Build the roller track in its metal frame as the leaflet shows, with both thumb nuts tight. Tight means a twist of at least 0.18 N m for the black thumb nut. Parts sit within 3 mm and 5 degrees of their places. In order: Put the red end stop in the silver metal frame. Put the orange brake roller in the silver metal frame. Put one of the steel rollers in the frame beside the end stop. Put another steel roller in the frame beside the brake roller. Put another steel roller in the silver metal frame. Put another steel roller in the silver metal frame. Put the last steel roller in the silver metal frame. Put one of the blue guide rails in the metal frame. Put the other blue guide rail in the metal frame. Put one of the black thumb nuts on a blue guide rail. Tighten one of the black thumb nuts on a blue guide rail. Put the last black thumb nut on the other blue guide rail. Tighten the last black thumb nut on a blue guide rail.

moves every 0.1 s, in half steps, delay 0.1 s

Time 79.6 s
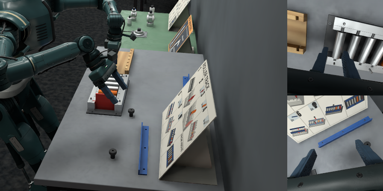C530 R490674545558580486465509407087e400638509 L478696665500600500488500401032e457640739

R511522483514530511500 L522498576500520500500
R513518485514530511494 L524500578500522500503
R513520485513530510500 L525502579501522501500
R513522485511530511494 L524500578501520501495
R513522482511532511500 L524498578500520500500
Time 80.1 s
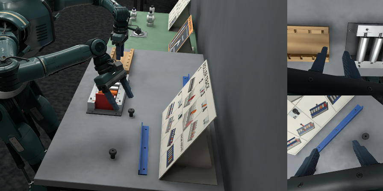C530 R494679541546587481440515421071e407639511 L484695685500600500469500405035e447639752

R513520485514530511494 L524500578501520499493
R513518485513530510500 L524500575501520499500
R511518483513530510494 L522500576500520500500
R513520485513530510500 L524500578500522500500
R511520486514530511495 L524500578500522500500e472492522
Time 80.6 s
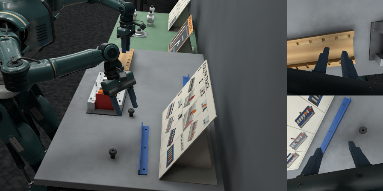C530 R497684537531593481419516443057e414640514 L490695705500600500453500412027e438640760

R511520486513530513500e527500513 L524500578500520500500
R511522486511530511494 L524500581501520499496
R514518486513530510500 L522502579501522499500
R514520486513532510494 L524500578500522500496
R514520486513532510500 L525500577501520501500
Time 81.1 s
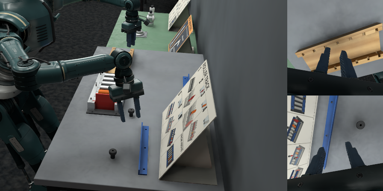C530 R500690533517598486406512469042e421641517 L496695725501600499436500423022e431639764

R513520487513530510494 L525500577503520500500
R513518487513530510500 L522502576501520499500
R513518487511530511494 L522500576500520500500e494494503
R511516489510526510500 L521500567500518500500
R511514492510522507494 L518500555501516499500
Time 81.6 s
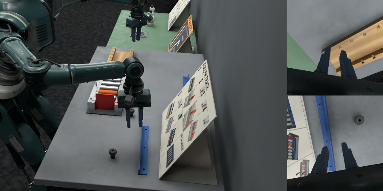C530 R503694530504600494400504497028e428642522 L503695745500600499424500435022e430638765

R507512493508516506500 L513502541501512499500
R504506496504510504500 L508500528500508500500
R503504497501506501500 L504500516500504500500
hold
hold
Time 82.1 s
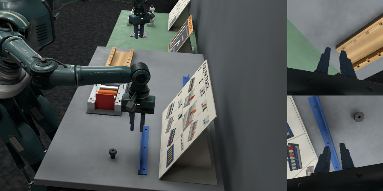C530 R505697529500600499400500508022e430643524 L505695753500600499419500442022e431639765

hold
R501508499500498500500
R504518499
R509532497500496500500
R513542496500496500500
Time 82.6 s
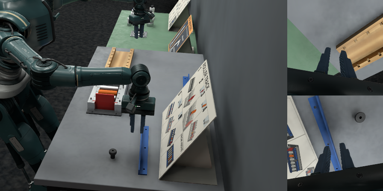C530 R506700528500600499400500507022e431644525 L505695753500600500419500442022e431639765

R514548494500496500500
R514550494500496500500
R511548497500496500500
R507546499
R503540500
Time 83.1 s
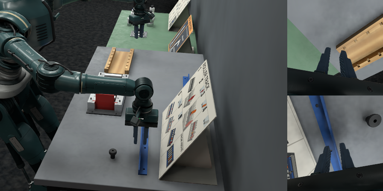C530 R509713527500600499400500504022e435649529 L505695753500600500419500442022e431639765

R500532497
R500524500
R500518500
hold
hold
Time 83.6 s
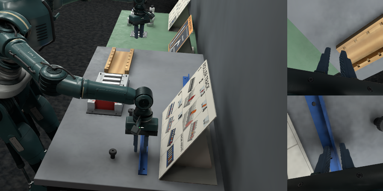C530 R509718527500600499400500504022e435652530 L505695753500600500419500442022e431639765

hold
R500500500500500500478
R500500500
hold
hold
hold
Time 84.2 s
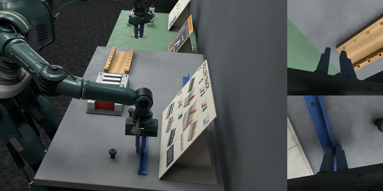C530 R509719527500600499400500504005e435652530 L505695753500600500419500442022e431639765

hold
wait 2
R500486500
R500468500
R501444499
R500430500
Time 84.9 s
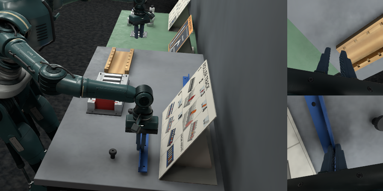C530 R509713527500600499400500504004e435649529 L505695753500600500419500442022e431639765

R497426506
R496434516
R491450528
R488464540
R484478555
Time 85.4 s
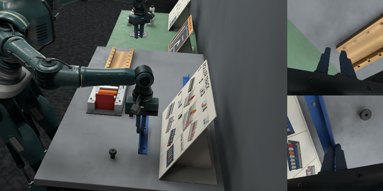C530 R507698532500600499400500504004e433643526 L505695753500600500419500442022e431639765

R483490568
R481496575
R481498575500502500500
R480498576
R480498576
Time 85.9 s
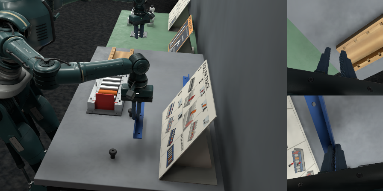C530 R502696551500600498400500505004e432644526 L505695753500600500419500442022e431639765

R481498578
R481500578
R480500576
R478498575501502501500
R480498576
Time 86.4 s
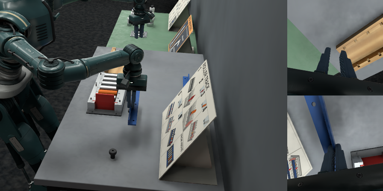C530 R497696571500600499400500505004e436645529 L505695753500600500419500442022e431639765

R480498576
R480498576
R480498573
R480500573500502500500
R480500576
